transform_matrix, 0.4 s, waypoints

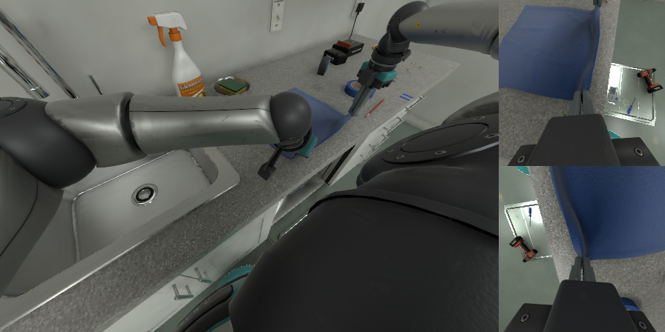R 249 -609 46, 2 -2 -100, 97 -23 2, 3. L 232 -324 47, 17 -56 -81, -95 -30 0, 4. Camera 70 -44 378, 48 -36 -80, -59 -80 0
right matrix: 0.227 0.974 0.021 0.249 0.974 -0.227 -0.020 -0.609 -0.015 0.025 -1.000 0.046; gripper: 0.003
left matrix: 0.240 -0.955 0.174 0.232 -0.775 -0.297 -0.558 -0.324 0.584 -0.001 -0.812 0.047; gripper: 0.004

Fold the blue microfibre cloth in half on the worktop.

right matrix: 0.228 0.967 0.111 0.317 0.970 -0.217 -0.106 -0.608 -0.078 0.132 -0.988 0.114; gripper: 0.000
left matrix: 0.227 -0.956 0.184 0.299 -0.760 -0.293 -0.580 -0.326 0.608 -0.008 -0.794 0.114; gripper: 0.000
